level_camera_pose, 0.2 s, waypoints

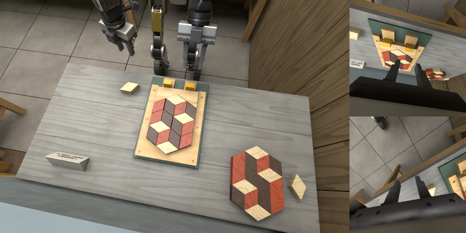R -196 548 476, 0 100 0, 87 0 -49, 40. L 48 496 368, -9 84 -53, 98 0 -17, 40. Base. Camera 641, -2 94 35, 100 2 0
R451637369500600500587500451040 L512624342491584447598500483040 B500500500

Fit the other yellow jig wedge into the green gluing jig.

done
